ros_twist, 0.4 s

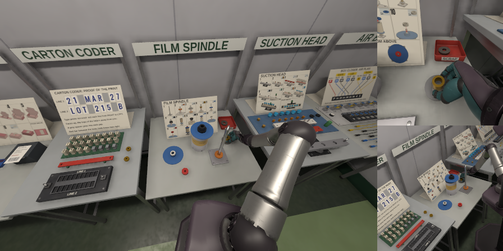R 657 0 20, 0 54 -84, 100 0 0, 19, tips 15 22 124, 15 69 125, 7 44 68, -10 40 60, -21 39 55. Base. Head 13 48. Camera 20 170 828, 65 15 -74, 22 -98 0

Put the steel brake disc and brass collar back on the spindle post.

twist: {linear: {x: 0.000, y: -0.001, z: 0.024}, angular: {x: 0.00, y: 0.00, z: 0.00}}
gripper: {position: 0.004}
thumb: {thumb_x: 0.000, thumb_y: 0.000, thumb_z: 0.000}
index: {index_x: 0.000, index_y: 0.000, index_z: 0.000}
middle: {middle_x: 0.000, middle_y: 0.000, middle_z: -0.008}
ring: {ring_x: 0.000, ring_y: 0.002, ring_z: -0.004}
little: {little_x: -0.001, little_y: 0.003, little_z: -0.006}
cmd_vel: {linear: {x: 0.000, y: 0.000}, angular: {z: 0.000}}
head: {pan: 0.00, tilt: 0.00}
